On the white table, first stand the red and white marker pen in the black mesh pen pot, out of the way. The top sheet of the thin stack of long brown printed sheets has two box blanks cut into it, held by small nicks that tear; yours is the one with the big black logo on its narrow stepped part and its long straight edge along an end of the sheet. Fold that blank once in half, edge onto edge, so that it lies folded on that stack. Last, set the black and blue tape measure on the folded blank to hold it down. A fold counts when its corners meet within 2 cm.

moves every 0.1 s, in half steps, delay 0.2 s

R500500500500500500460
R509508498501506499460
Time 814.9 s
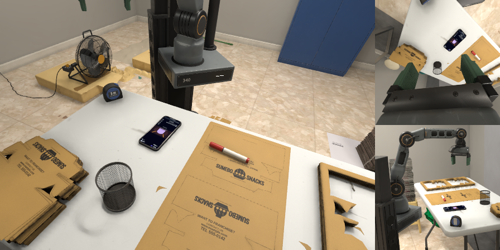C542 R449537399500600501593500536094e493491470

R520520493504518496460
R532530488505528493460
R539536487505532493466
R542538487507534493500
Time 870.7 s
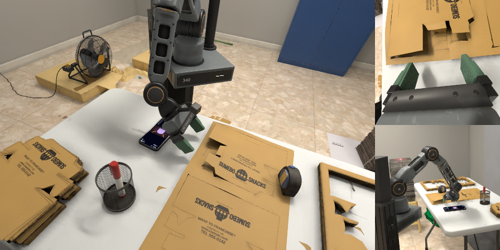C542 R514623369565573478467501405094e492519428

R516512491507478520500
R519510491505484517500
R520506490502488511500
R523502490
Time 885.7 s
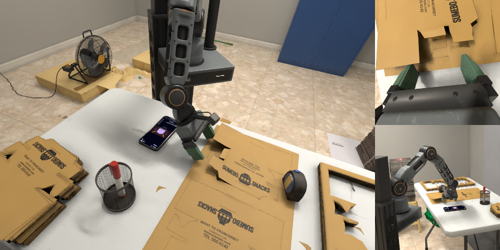C542 R523625364558578474457502410094e500520427

R545474481491500481500
R552462477492500485500
R557452476497500497500
R555450477505500509500
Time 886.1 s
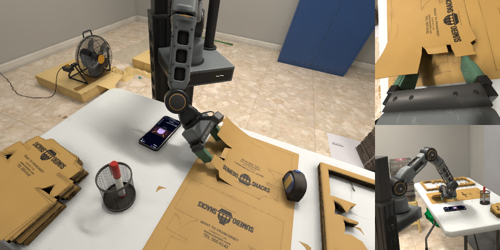C542 R532621360568567469457502410094e502520426

R551456479509500519500
R543466482511500525500
R535476485511500525500
R529482487513500523500
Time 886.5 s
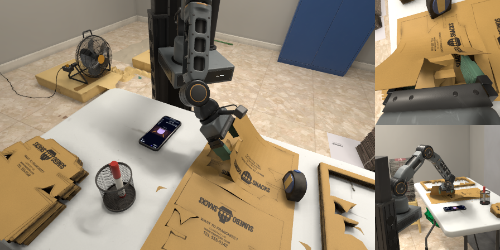C542 R543612355562573472457502410094e510516430

R523486487512500522500
R519490491509500519500
R512496495505500512500
hold
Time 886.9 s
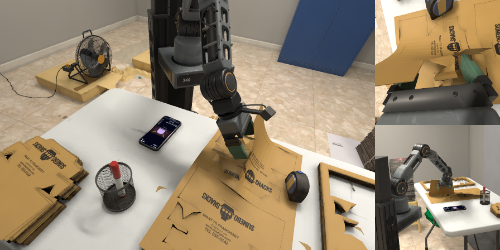C542 R549608352548585478457502410094e515516430

hold
hold
hold
hold
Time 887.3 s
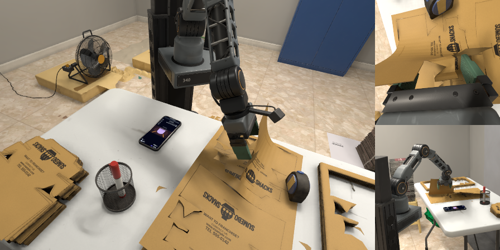C542 R550607352545587480456502410094e516516430

R501502501
hold
hold
hold
